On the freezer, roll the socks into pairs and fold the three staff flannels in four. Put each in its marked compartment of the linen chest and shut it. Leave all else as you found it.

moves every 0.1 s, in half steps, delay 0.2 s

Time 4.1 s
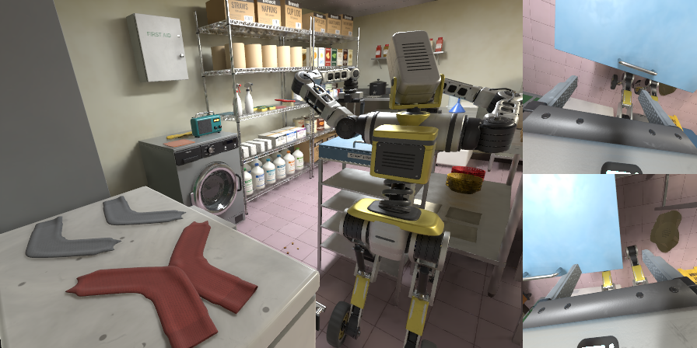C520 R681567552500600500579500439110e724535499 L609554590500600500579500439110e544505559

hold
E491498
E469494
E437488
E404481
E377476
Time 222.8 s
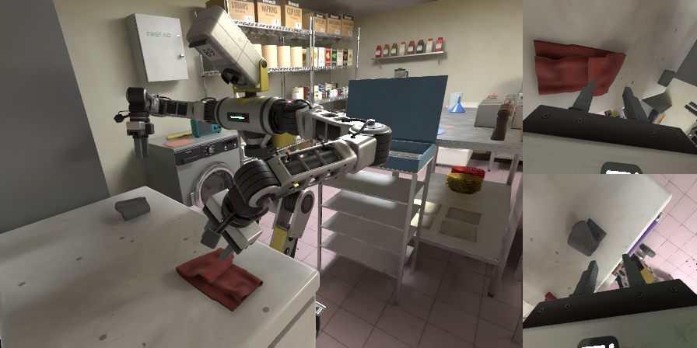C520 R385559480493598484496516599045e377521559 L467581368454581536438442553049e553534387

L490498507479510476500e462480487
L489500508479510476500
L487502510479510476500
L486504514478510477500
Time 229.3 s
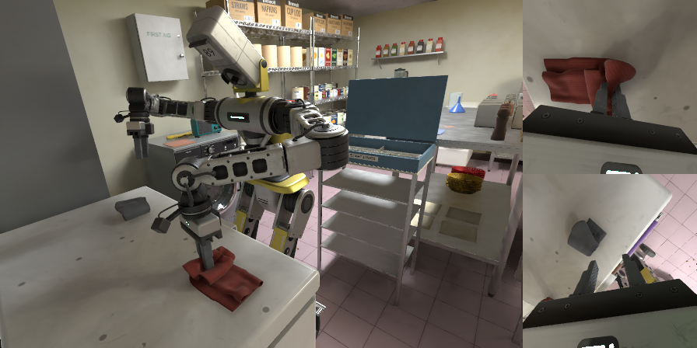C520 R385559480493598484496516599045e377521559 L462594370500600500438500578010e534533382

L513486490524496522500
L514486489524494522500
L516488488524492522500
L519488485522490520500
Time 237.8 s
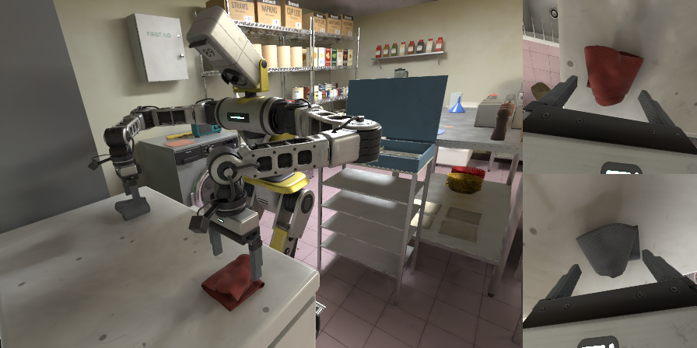C520 R381590454500600500437500578110e373529525 L479589361499600500427499568110e548532385

R503534500 L499542501500502500500
R503524500 L499532501
R501516501 L499520501
R500508500 L500508500
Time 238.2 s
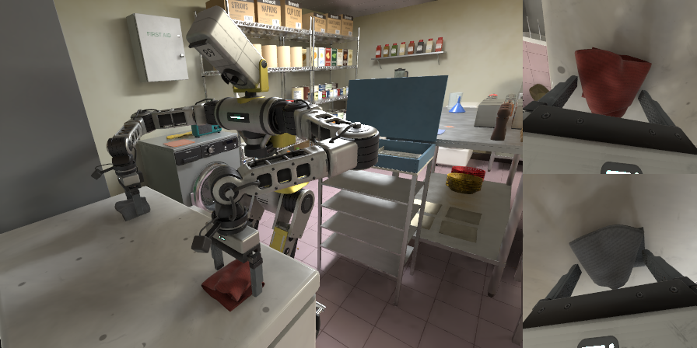C520 R382597454500600500437500578110e373532525 L479599361500600500427500569110e547535385

hold
hold
hold
hold
R500500500 L500502500
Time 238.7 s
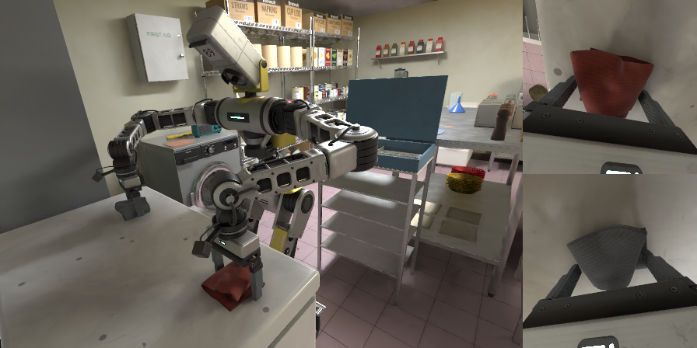C520 R382599454500600500437500578110e373533524 L479600361500600500427500569110e546536385

R500502500
L500502500
R500504500 L500502500
L500504500
R500504500 L500504500
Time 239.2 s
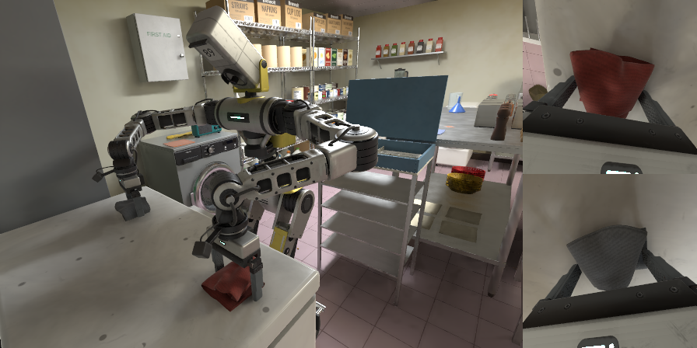C520 R382599454500600500437500578110e373533524 L479601361500600500427500569110e546536385

R500502500
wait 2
R500500500
R500502500 L500502500
R500504500 L500504500
R500504500 L500504500
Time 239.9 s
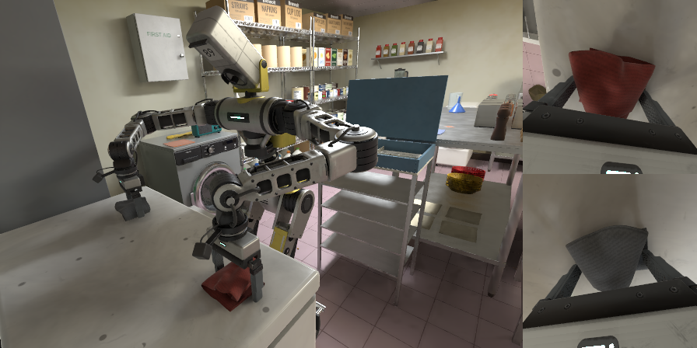C520 R382600454500600500437500578110e373534524 L479601361500600500427500569110e546536385

R500504500500500500495 L500504500500500500495
hold
hold
hold
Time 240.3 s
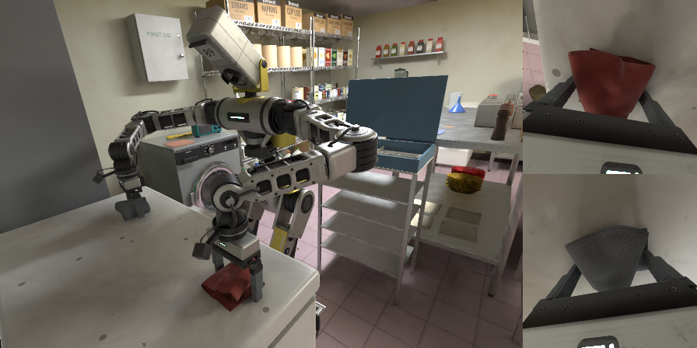C520 R382600454500600500437500578105e373534524 L479601361500600500427500569110e546536385

R500502500500500500495 L500504500501500499495
hold
R500502500500500500496 L500504500500500500496
R500502500
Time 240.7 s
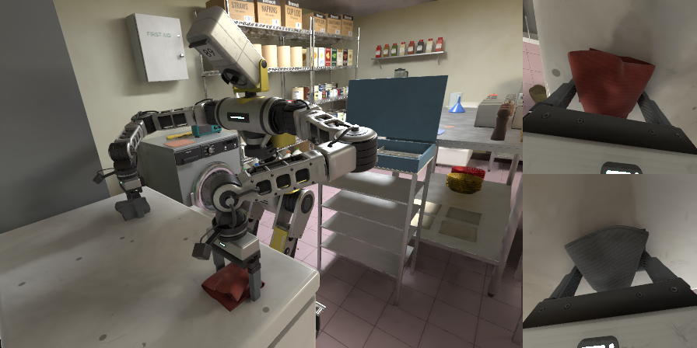C520 R382600454500600500437500578100e373534524 L479601361500600500427500569100e546536385

R500504500500500500495 L501504499500500500495
R500504500
R501504499499500499497 L500504500500500500496
hold
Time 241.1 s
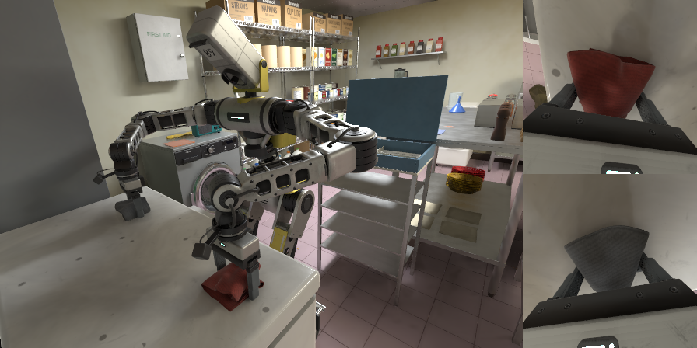C520 R382601454500600500437500578091e373534524 L479601361500600500427500569091e546536385

R500504500
hold
R500504500500500500495 L500504500500500500495
hold
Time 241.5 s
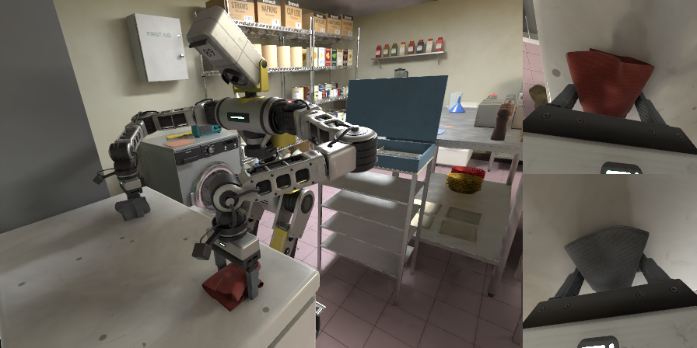C520 R382601454500600500437500578088e373534524 L479601361500600500427500569088e546536385

R501504499499500499497 L500504500500500500497
hold
hold
hold
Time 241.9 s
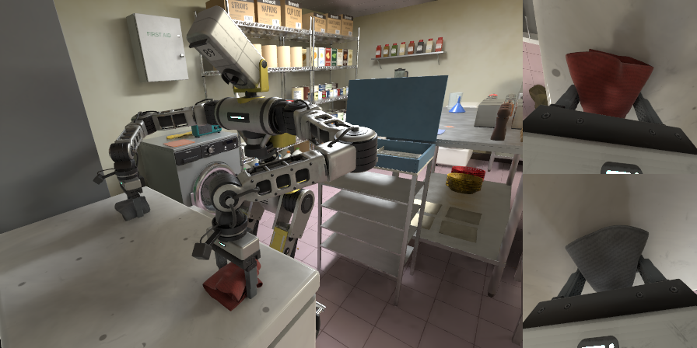C520 R382601454499600500437500578081e373534524 L479601361500600500427500569080e546536385

R501504499501500499495 L500502500500500500495
hold
R501502499499500499497
L501504499
R500504500499500499495 L501504499500500500495
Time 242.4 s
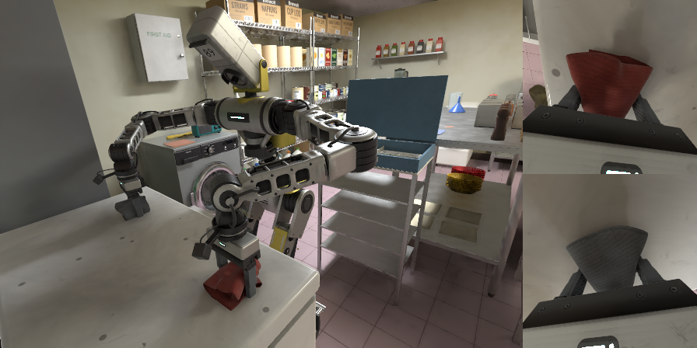C520 R382601454499600501437499578076e373534524 L479601361500600500427500569075e546536385

hold
R500504500500500500497 L500502500501500499496
L500504500
hold
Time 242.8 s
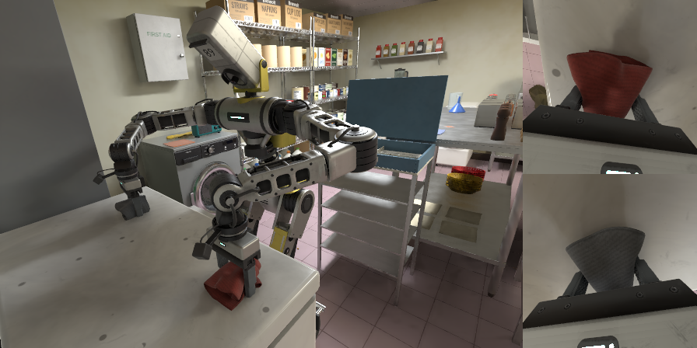C520 R382601454500600500437500578069e373534524 L479601361500600500427500569071e546536385

hold
R501504499499500499495 L500502500500500500495
hold
L500504500500500500497
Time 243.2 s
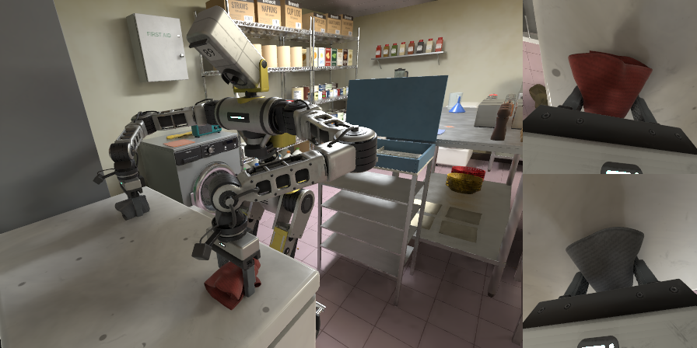C520 R382601454499600500437499578066e373534524 L479601361500600500427500569067e546536384

hold
R500504500500500497495 L500504500500500500495
hold
R501504499500500500496 L500504500500500500497
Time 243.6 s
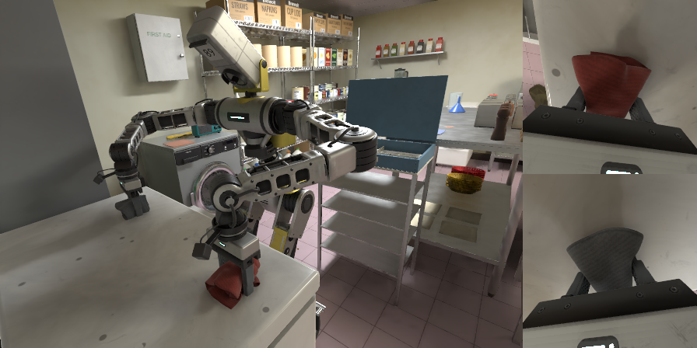C520 R382601454499600500437500578061e373534524 L479601361500600500427500569060e546536385

hold
L501502499
hold
R500502500499500499495 L501502499500500500495
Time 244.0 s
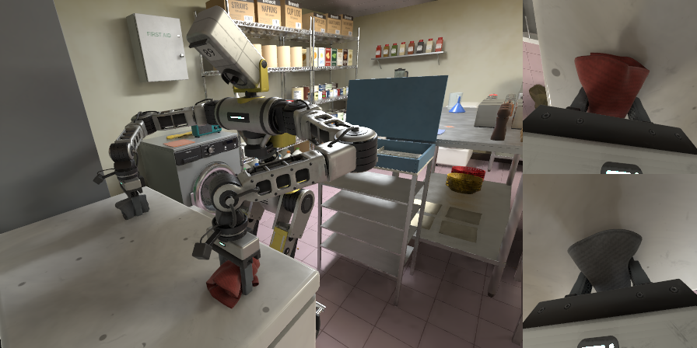C520 R382601454499600500437499578053e373534524 L479601361500600500427500569053e546536385

R500504500
R500504500500500500497 L500504500500500500497
hold
L500502500
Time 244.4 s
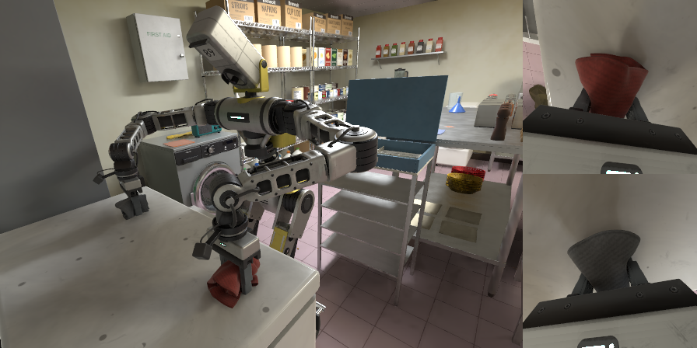C520 R382601454500600500438500578049e373534525 L479601361500600500427500569048e546536385

hold
R501504499500500497495 L500502500500500500495
hold
R500504500500500500497 L500504500500500500497
